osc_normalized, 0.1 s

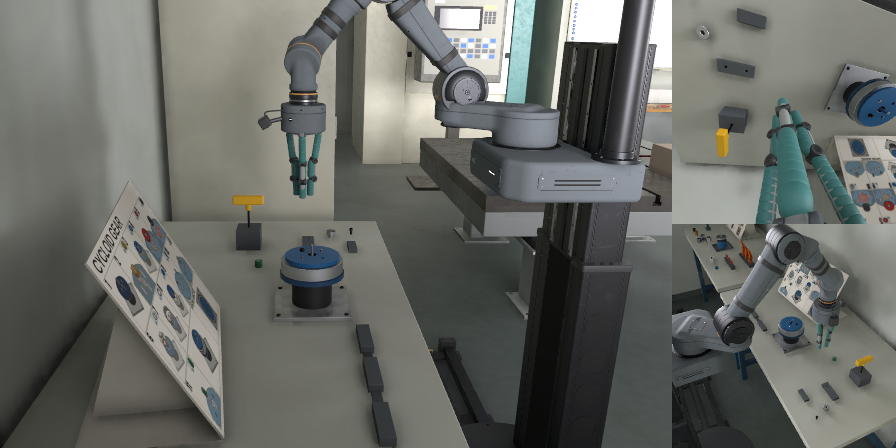R 534 -90 175, 0 1 -100, -82 57 0, 20. Base. Camera 558 1308 532, -7 -95 -30, -100 7 2

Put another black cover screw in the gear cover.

[0.000, 0.000, 0.000, 0.000, 0.000, 0.000, 0.68, 0.002, -0.050, -0.001]
